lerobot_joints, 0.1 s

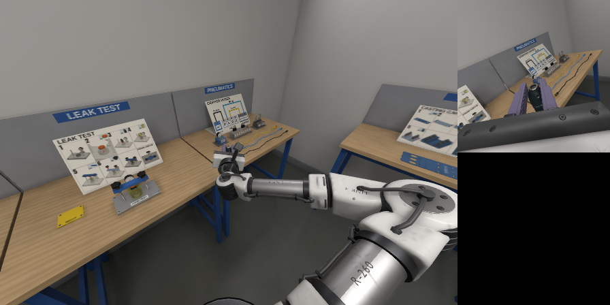R joints 67 108 -98 137 2 -67 -63, 793 1 281, 100 1 -5, 0 -99 -15, 24. Torso joints 684. Base. Head 0 34. Camera 258 -1 623, 82 0 -57, 0 -100 0
{"j1.pos": 67.1, "j2.pos": 107.8, "j3.pos": -97.8, "j4.pos": 136.9, "j5.pos": 2.1, "j6.pos": -67.3, "j7.pos": -62.8, "grip.pos": 22, "t1.pos": 683.5, "forward.pos": 0.0, "left.pos": 0.0, "turn_left.pos": 0.0, "pan.pos": 0.0, "tilt.pos": 34.5}

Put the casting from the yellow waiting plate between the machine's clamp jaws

{"j1.pos": 67.0, "j2.pos": 107.8, "j3.pos": -97.8, "j4.pos": 136.9, "j5.pos": 2.1, "j6.pos": -67.5, "j7.pos": -62.8, "grip.pos": 0, "t1.pos": 683.6, "forward.pos": -21.0, "left.pos": -4.2, "turn_left.pos": -6.0, "pan.pos": 0.0, "tilt.pos": 34.4}
